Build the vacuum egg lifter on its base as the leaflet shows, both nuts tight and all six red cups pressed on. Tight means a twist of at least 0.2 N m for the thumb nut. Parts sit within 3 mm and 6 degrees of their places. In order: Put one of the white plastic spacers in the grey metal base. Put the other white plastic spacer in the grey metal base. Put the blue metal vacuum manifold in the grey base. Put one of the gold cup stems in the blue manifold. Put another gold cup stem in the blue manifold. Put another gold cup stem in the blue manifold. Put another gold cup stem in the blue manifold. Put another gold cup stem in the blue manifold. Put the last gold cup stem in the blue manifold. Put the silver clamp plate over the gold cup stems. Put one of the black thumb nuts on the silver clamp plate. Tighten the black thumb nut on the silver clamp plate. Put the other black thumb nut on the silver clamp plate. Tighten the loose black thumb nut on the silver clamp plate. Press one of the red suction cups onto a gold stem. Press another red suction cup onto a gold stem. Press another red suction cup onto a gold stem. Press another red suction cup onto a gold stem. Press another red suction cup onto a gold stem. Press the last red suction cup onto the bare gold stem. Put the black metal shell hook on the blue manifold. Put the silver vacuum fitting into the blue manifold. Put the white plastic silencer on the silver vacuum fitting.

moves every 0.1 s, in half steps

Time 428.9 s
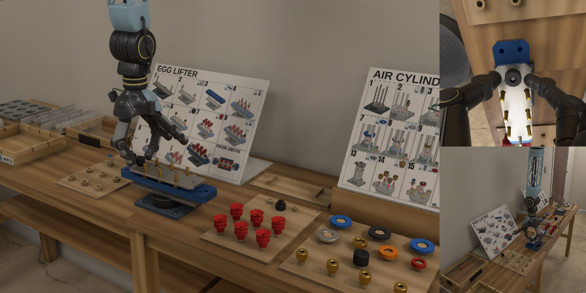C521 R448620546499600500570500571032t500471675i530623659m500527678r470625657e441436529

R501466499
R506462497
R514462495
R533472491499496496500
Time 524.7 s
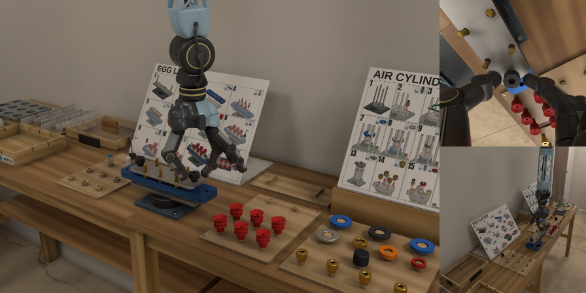C521 R484620521500600499593500537031t500471675i530611667m500526678r470612666e471437510

R500500500500470500500i500512492r500512492
R500500500500454500500i500508494r500509493
R500500500500442500500i500507495r500506495
R500500500500434500500
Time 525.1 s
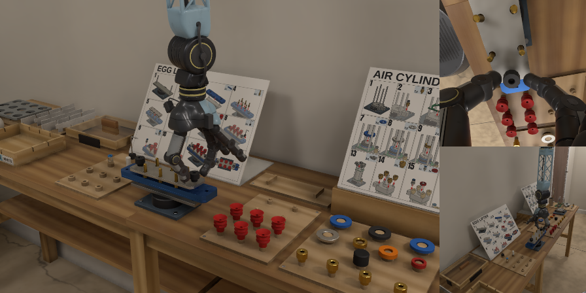C521 R484620521500600499574500568032t500471675i530623658m500526678r470624658e472437510

R500500500500432500500
R500500500500432500500i500500499
R499500499500434500500
R499500499500440500500i500502498
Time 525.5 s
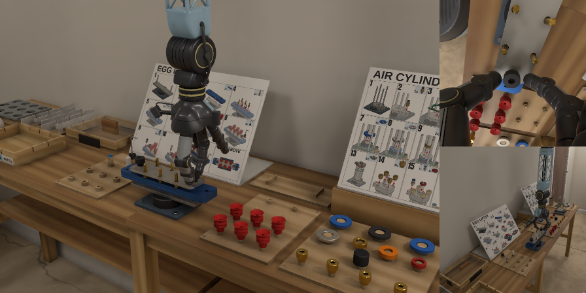C521 R484620520500600500532500595032t500471675i530620661m500526678r470624657e473437509

R500500500500448500500
R500498500500460500500
R500498500500474500500
R500500500500488500500
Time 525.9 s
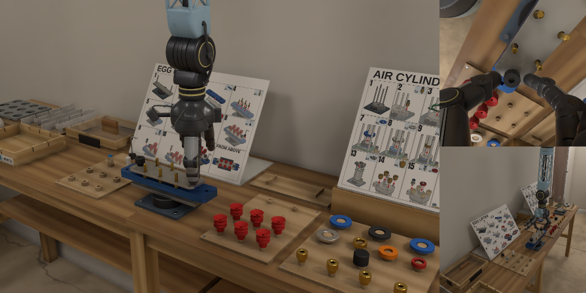C521 R484620521500600500506500600032t500471675i530623659m500526678r470624657e473436509

hold
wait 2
Rt500502500i500502498m500498500
Rt500504500m500495500
hold
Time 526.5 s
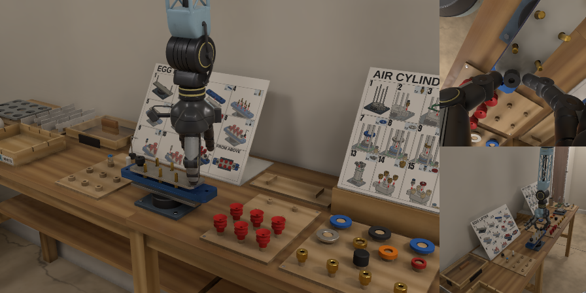C521 R484620521500600500506500600027t500474675i530622659m500523678r470624657e473437509

Rt500504500m500495500
Rt500504500m500495500
Rt500499500m500495500
Rt500501500m500498499
Rt500505498i500500499m500492496r500498502
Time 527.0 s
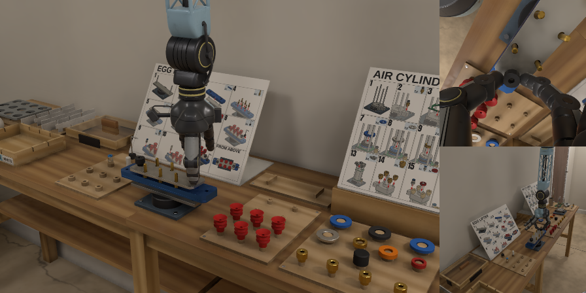C521 R484620521500600500506500600022t500475676i530622660m500520678r470624657e473436509

Rt500510497i500496503m500486494r500494505
Rt500511496i500493505m500484493r500491508
R500498500500504500500i500494504m500484494r500492506
R500498500500512500500i500497502r500492506
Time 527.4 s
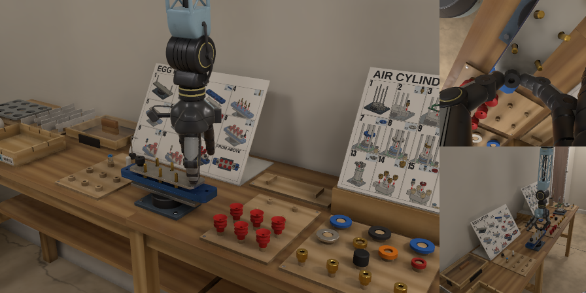C521 R484620521500600500508500600019t500477675i530608670m500519677r470615665e473437509

R500498500500522500500t500510497i500499500r500492506
R500498500500532500500r500492505
R500498500500542500500
R500498500500548500500
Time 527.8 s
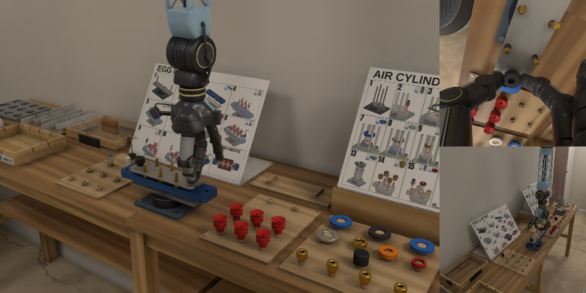C521 R484620521500600500533500594019t500476675i530603673m500519677r470606671e473437509

R500498500500548500500i500505497r500494503
R499498499500548500500r500493504
R499498499500550500500
R499498499500550500500r500495502
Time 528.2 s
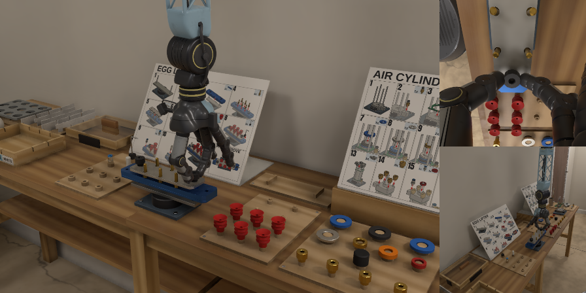C521 R484620520500600499565500576019t500477675i530608671m500519677r470599675e472437509

R497498500500548500500
R499498501500548500500r500497501
R499498501500544500500
R499498501500538500500
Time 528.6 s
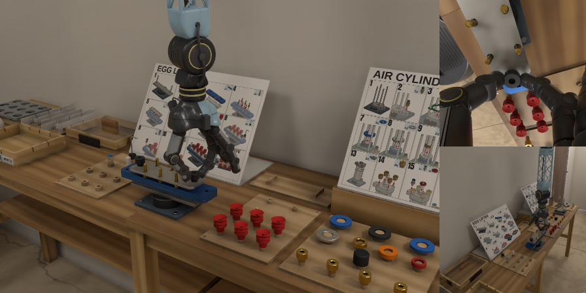C521 R484620520500600499587500549019t500477675i530608670m500519677r470596676e472437510

R499498501500530500500
R499498501501524501500
R499498501501516501500
R499498501500508500500
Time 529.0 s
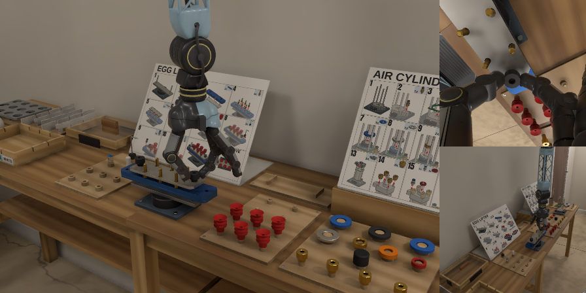C521 R484620520500600500594501535019t500477675i530608670m500519677r470596676e472437510

hold
hold
Rt500506498m500490497
Rt500501500m500498500
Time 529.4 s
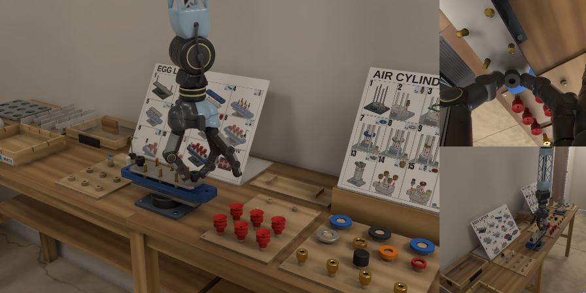C521 R484620520500600500594500534019t500477675i530608670m500519678r470596676e472437510

Rt500499500m500501500
hold
Rt500499499m500500499
Rt500499500m500500499
Rt500496500m500503500
Rm500504500
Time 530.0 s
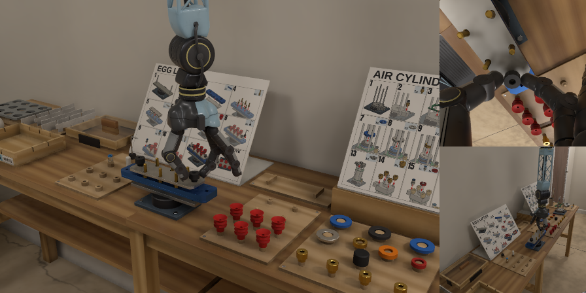C521 R484620521500600500594500534026t500473675i530608670m500523678r470596676e471436510

Ri500502499r500504498
Rt500499500i500508494m500503500r500515492
R500500500500496500500i500511492r500520489
R500500500500484500500i500508494r500518488
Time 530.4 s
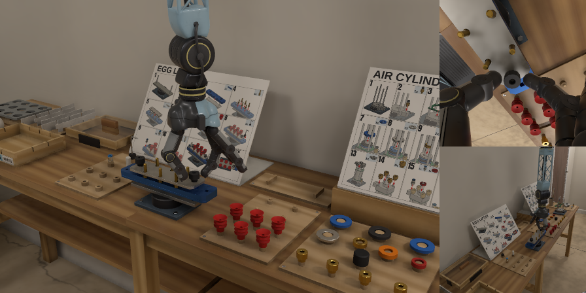C521 R484620521500600500593500537031t500472675i530614666m500526678r470614666e471436510

R500502500500470500500r500512491
R500500500500454500500i500505496r500505496
R500500500500442500500r500505496
R499500499500436500500i500505496r500505496
